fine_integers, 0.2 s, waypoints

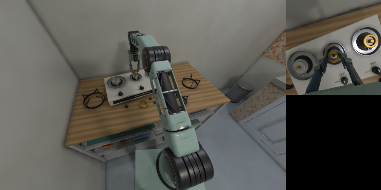R 724 177 1024, 17 4 -98, 24 -97 1, 45. Camera -2 132 1513, 66 -2 -75, -3 -100 0
72405,17658,102371,-30924,-3753,-2719,4502

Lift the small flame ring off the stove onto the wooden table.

72084,17072,102471,-30927,-3752,-2718,4226
